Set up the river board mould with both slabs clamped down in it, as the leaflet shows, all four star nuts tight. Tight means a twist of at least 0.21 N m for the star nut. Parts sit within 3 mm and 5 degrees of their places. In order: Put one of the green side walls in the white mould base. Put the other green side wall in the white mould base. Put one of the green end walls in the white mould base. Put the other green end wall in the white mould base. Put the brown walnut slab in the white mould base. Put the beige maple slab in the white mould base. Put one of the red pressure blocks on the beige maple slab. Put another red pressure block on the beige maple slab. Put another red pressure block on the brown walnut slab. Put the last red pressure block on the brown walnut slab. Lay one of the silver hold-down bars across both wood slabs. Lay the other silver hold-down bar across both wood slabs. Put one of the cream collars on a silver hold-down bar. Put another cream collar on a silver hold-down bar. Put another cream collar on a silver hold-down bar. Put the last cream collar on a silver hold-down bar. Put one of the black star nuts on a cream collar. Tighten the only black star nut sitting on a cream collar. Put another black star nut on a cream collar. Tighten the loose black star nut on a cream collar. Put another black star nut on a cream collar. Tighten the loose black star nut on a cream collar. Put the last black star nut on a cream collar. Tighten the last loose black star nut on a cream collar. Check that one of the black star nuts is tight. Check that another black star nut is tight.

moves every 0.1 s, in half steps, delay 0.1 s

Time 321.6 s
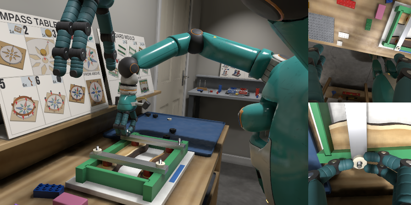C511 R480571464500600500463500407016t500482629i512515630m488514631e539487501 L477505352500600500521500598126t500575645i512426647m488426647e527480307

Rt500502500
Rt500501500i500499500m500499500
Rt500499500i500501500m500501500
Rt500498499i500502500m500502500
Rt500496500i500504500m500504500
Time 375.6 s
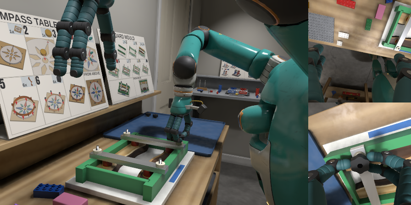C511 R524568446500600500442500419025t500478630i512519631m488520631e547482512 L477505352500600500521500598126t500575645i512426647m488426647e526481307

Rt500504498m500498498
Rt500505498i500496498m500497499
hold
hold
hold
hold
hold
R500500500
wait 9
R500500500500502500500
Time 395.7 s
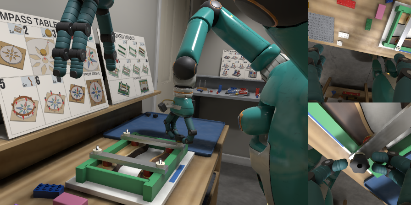C511 R524568446500600501444499583040t500471629i512528630m488528630e551461496 L477505352500600500521500598126t500575645i512426647m488426647e526481307

R501500502499396498500
R498500501500394500500
R500506500500396500500e492526520
R497498499500398500500
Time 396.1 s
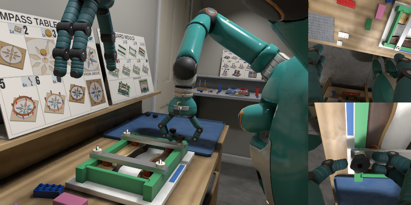C511 R525568446500600501402500519040t500471629i512528630m488528630e549467501 L477506352500600500521500598126t500575645i512426647m488426647e526480307

R500498500500396500500
R500500500499396498500e495522516
R500500500501396497500
R500500500502396499500e495518512
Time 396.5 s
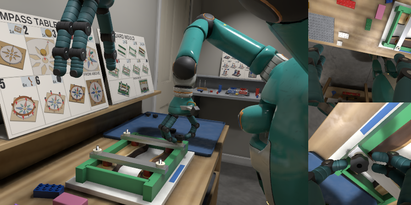C511 R524568446500600500418500443040t500471629i512528630m488528630e548471505 L477506352500600500521500598126t500575645i512426647m488426647e526481307

R500498500500396500500
R500502500500396500500e497516511
R500500500500396500500
R500500500499396498500e498516510
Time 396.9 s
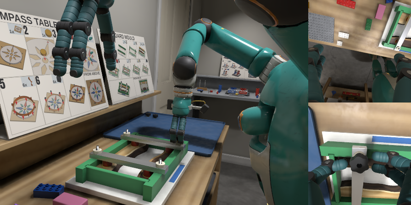C511 R524568446500600501484500401040t500471629i512528630m488528630e547476508 L477505352500600500521500598126t500575645i512426647m488426647e526481307

R500500500500396500500
R499500498500394500500
R502504499501396497500e496516505
R500500500500398500500
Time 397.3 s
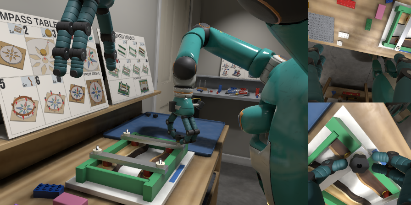C511 R524568446500600500559500419040t500471629i512528630m488528630e547480510 L477505352500600500521500598126t500575645i512426647m488426647e526481307

R500500500500396500500
R503502501500394500500e496514506
R500498500500396500500
R500498500500396500500
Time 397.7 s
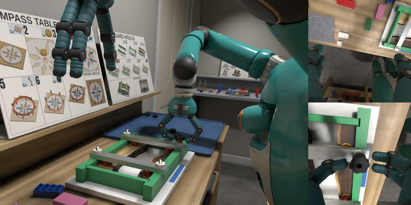C511 R524568446500600500599500486040t500471629i512528630m488528630e546483512 L476506352500600500521500598126t500575645i512426647m488426647e526481307

R500498500500396500500e500508504
R500502500502398499500
R500500500502416499500
R500500500499438498500
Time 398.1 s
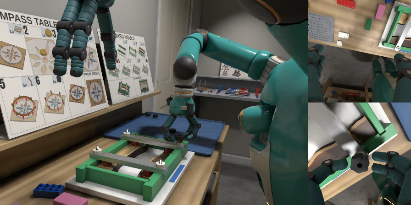C511 R524568446500600501581499559040t500471629i512528630m488528630e546485513 L477505352500600500521500598126t500575645i512426647m488426647e526481307

R500500500500466500500
R501502502500488500500
hold
R500500500
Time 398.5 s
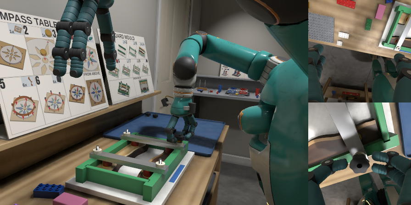C511 R524568446500600501566499575040t500471629i512528630m488528630e546487513 L477505352500600500521500598126t500575645i512426647m488426647e526481307

Rt500507500i500496500m500496500
Ri500495500m500495500
hold
Rt500500501i500495500m500495500
Rt500497499i500495500m500495500
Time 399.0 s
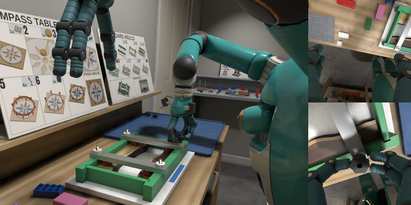C511 R524568446500600501566499575030t500477630i512524630m488524630e546487513 L477505352500600500521500598126t500575645i512426647m488426647e526481307

Rt500497499i500495500
Ri500495500m500495500
Rt500499500i500495500m500495500
Ri500501500
R499500498t500503500i500499500m500500499
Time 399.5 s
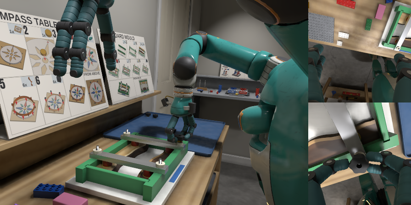C511 R524568446500600501566499575027t500474629i512518631m488518631e546487514 L477505352500600500521500598126t500575645i512426647m488426647e526481307

Rt500506499i500498499m500499499
Rt500508497i500495497m500496497
Rt500505498i500495498m500496498
Rt500505498i500494498m500494498
hold
Rt500505498i500494498
Rt500506498
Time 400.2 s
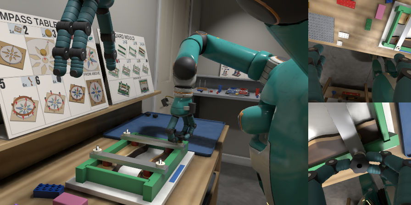C511 R524568446500600501566499575023t500477629i512518630m488517630e546487513 L477505352500600500521500598126t500575645i512426647m488426647e526481307

R500500500500504500500e501492497
R499500498500526500500
R499500498500550500500i500494498
R500498500500576500500
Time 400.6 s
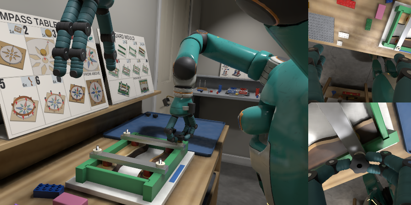C511 R524568446500600501576499565023t500478629i512518631m488517630e546486513 L477505352500600500521500598126t500575645i512426647m488426647e526481307

R500498500501598502500t500507497i500493497m500494498e504484494
R500500500501606502500
R500500500500606500500e504484494
R500500500500606500500m500494497
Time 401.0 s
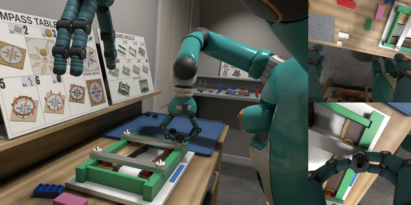C511 R524568446500600501600500498023t500478629i512517631m488517630e546484512 L477505351500600500521500598126t500575645i512426647m488426647e526480307

R500498500500606500500e503484492
R500500500500608500500
R500498500501608502500e503482492
R500498500501606502500
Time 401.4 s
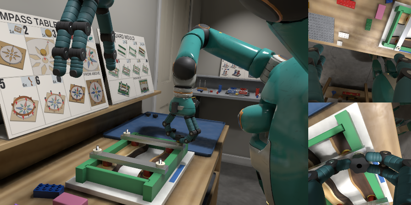C511 R524568446500600500567500426023t500478629i512517631m488517630e547481511 L477505352500600500521500598126t500575645i512426647m488426647e526480307

R500498500500606500500e503482492
R500498500498606501500
R500498500500606500500e504482491
R500498500500606500500
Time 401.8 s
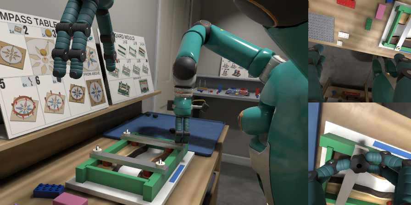C511 R524568446500600500492500400022t500478629i512517630m488517630e547477509 L477505352500600500521500598126t500575645i512426647m488426647e526481307

R500498500501608502500e504478487
R502500499500606500500
R502498499500606500500e504480487
R502498499501608502500
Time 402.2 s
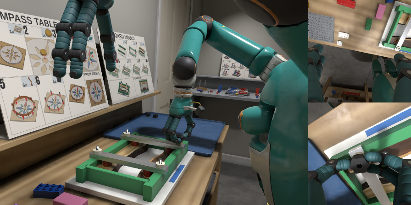C511 R524568446500600501422501437022t500478629i512517630m488517630e548473506 L476505352500600500521500598126t500575645i512426647m488426647e526481307

R502500499501606502500e505476484
R502498499498606501500
R502498499498608501500e507476483
R502498499500606500500
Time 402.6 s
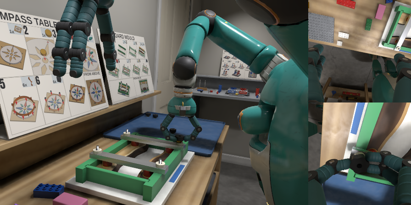C511 R524568446500600500401500514022t500478629i512517631m488517630e549469503 L476505352500600500521500598126t500575645i512426647m488426647e526481307

R502498499501606502500e507474474
R502498499501606502500
R499498498500604500500e509472473
R499498498500586500500
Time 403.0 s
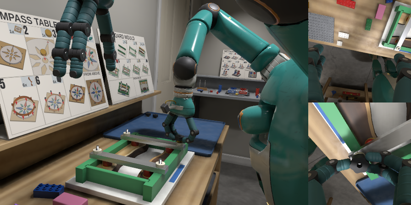C511 R524568446500600501442499581022t500478629i512517631m488517630e550463498 L476505352500600500521500598126t500575645i512426647m488426647e526481307

R500496500501564502500
R500496500500536500500
R499498498500512500500
hold
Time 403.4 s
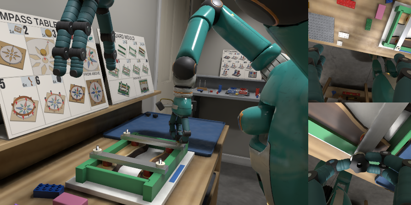C511 R524568446500600501479499598022t500478629i512517631m488517630e551460494 L477505352500600500521500598126t500575645i512426647m488426647e526481307

hold
Rt500506497i500495498m500496498
Rt500502499i500498499m500498499
Rt500499500i500501500m500501500
Rt500498500i500502500m500502500
R500498500t500496500i500503500m500503500
Rt500495500i500504500m500504500
Rt500494500i500508499m500509499
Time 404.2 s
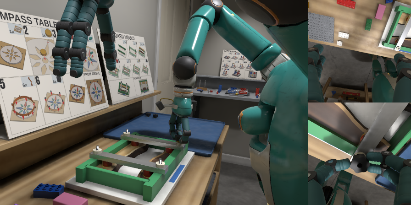C511 R524568446500600501478499598027t500476630i512520631m488520631e552459494 L477505352500600500521500598126t500575645i512426647m488426647e526481307

Rt500497500
Rm500505500
Ri500502500
hold
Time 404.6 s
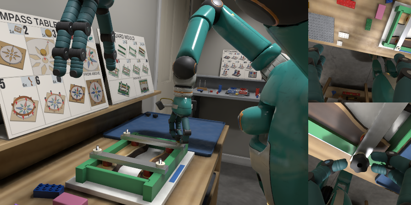C511 R524568446500600501478499598039t500471629i512527630m488527630e552459494 L477505352500600500521500598126t500575645i512426647m488426647e526481307

hold
R500500500500498500500
R500502500500492500500
R500502500500482500500
R500502500500466500500
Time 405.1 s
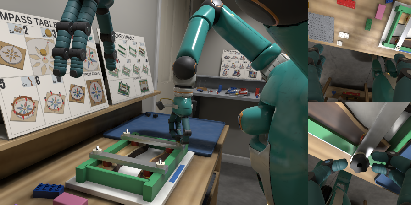C511 R524568446500600501476499597040t500471630i512527630m488528631e551460494 L477505352500600500521500598126t500575645i512426647m488426647e526481307

R500500500500448500500
R500500500500424500500e496516518
R500500500500404500500
R500500500499398498500e494522523
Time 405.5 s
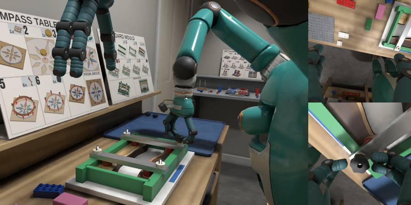C511 R524568446500600501439499580040t500471630i512527630m488528631e550463497 L477505352500600500521500598126t500575645i512426647m488426647e526481307

R501500502501396497500
R500500500500394500500
R500504500500396500500e494524519
R500500500500396500500
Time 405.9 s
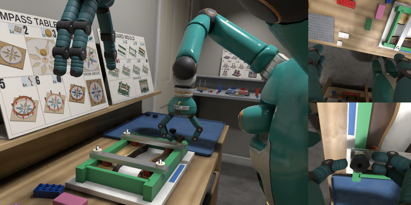C511 R525568446500600501401500512040t500471630i512527630m488528631e549468503 L477505352500600500521500598126t500575645i512426647m488426647e526481307

R500500500500396500500
R500502500499394498500e494524514
R498498501500394500500
R500498500500396500500e498514510
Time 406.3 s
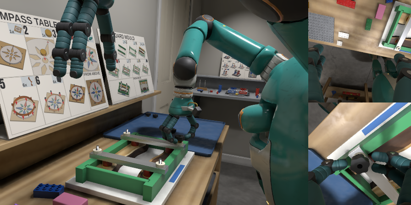C511 R524568446500600500423500437040t500471630i512527630m488528631e548473506 L477505352500600500521500598126t500575645i512426647m488426647e526481307

R500498500500396500500
R500500500502396499500
R500502500502396499500e495518507
R500500500500396500500
